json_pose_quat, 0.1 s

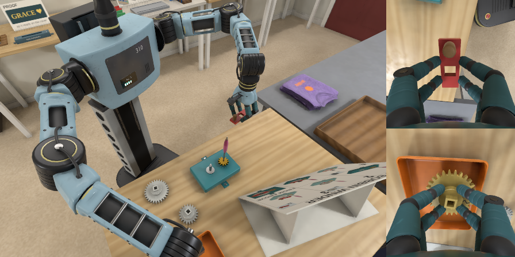R 605 -366 880, 0 0 -100, -92 38 0, 16, tips 19 -16 131, 19 17 131, -19 17 131, -19 -16 130. L 492 165 956, 0 0 -100, -96 26 -1, 24, tips 19 19 131, 19 -21 131, -19 -21 131, -19 20 131. Base. Camera 677 -405 1531, -39 53 -75, 82 57 -3
{"right": {"position": [0.605, -0.366, 0.880], "rotation": [0.001, 0.555, -0.832, 0.000], "gripper": 0.016, "thumb": [0.019, -0.016, 0.131], "index": [0.019, 0.017, 0.131], "middle": [-0.019, 0.017, 0.131], "ring": [-0.019, -0.016, 0.130]}, "left": {"position": [0.492, 0.165, 0.956], "rotation": [0.001, -0.607, 0.795, -0.003], "gripper": 0.024, "thumb": [0.019, 0.019, 0.131], "index": [0.019, -0.021, 0.131], "middle": [-0.019, -0.021, 0.131], "ring": [-0.019, 0.020, 0.131]}, "base": [0.000, 0.000, 0.000]}

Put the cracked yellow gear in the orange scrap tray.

{"right": {"position": [0.606, -0.367, 0.859], "rotation": [0.000, 0.556, -0.831, 0.000], "gripper": 0.001, "thumb": [0.019, -0.010, 0.129], "index": [0.020, 0.009, 0.129], "middle": [-0.018, 0.008, 0.128], "ring": [-0.018, -0.009, 0.128]}, "left": {"rotation": [0.000, -0.607, 0.795, -0.003], "gripper": 0.010, "thumb": [0.019, 0.009, 0.127], "index": [0.019, -0.004, 0.125], "middle": [-0.019, -0.004, 0.125], "ring": [-0.019, 0.004, 0.125]}}
